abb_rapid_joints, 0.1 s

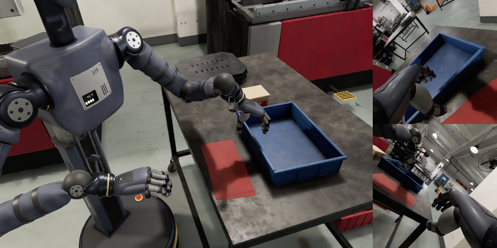R joints 5 55 -30 136 -151 30 -161, 437 -109 995, 44 38 -82, 58 57 58, 36, tips 15 21 125, 21 72 125, 4 72 125, -12 73 121, -27 75 109. L joints 28 28 -18 110 8 -102 49, 555 296 962, 0 0 -100, -85 -53 1, 76, tips 15 -1 124, 21 -92 125, 4 -92 125, -13 -92 122, -28 -93 108. Torso joints 747. Camera 810 -461 1616, -46 64 -61, 84 54 -8
T_ROB_R: MoveAbsJ [5.2,55.1,-30.3,135.7,-150.6,29.8,-160.7], vmax, fine, tool0;
T_ROB_R: g_MoveTo 36.1;
T_ROB_R: Set_thumb [15.3,21.1,124.6];
T_ROB_R: Set_index [21.4,72.2,125.0];
T_ROB_R: Set_middle [4.1,72.3,125.2];
T_ROB_R: Set_ring [-12.5,72.9,121.4];
T_ROB_R: Set_little [-27.5,75.2,108.9];
T_ROB_L: MoveAbsJ [27.7,28.4,-17.9,110.0,8.3,-102.4,48.7], vmax, fine, tool0;
T_ROB_L: g_MoveTo 75.9;
T_ROB_L: Set_thumb [15.2,-1.2,124.0];
T_ROB_L: Set_index [20.9,-92.3,125.1];
T_ROB_L: Set_middle [3.9,-91.9,125.3];
T_ROB_L: Set_ring [-12.6,-92.1,121.7];
T_ROB_L: Set_little [-28.3,-93.3,107.8];
Set_torso [747.3];

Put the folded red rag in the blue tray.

T_ROB_R: MoveAbsJ [5.2,55.2,-30.2,135.6,-150.6,29.7,-160.7], vmax, fine, tool0;
T_ROB_R: g_MoveTo 36.3;
T_ROB_R: Set_thumb [15.1,21.5,123.9];
T_ROB_R: Set_index [21.4,72.2,125.1];
T_ROB_R: Set_middle [4.1,72.9,125.2];
T_ROB_R: Set_little [-27.4,75.3,108.9];
T_ROB_L: MoveAbsJ [25.6,31.5,-17.4,113.1,14.8,-98.7,43.3], vmax, fine, tool0;
T_ROB_L: g_MoveTo 76.3;
T_ROB_L: Set_thumb [15.2,-0.8,123.8];
T_ROB_L: Set_index [21.3,-92.7,125.4];
T_ROB_L: Set_middle [3.9,-92.2,125.4];
T_ROB_L: Set_ring [-12.5,-93.1,121.2];
T_ROB_L: Set_little [-28.1,-94.5,106.9];
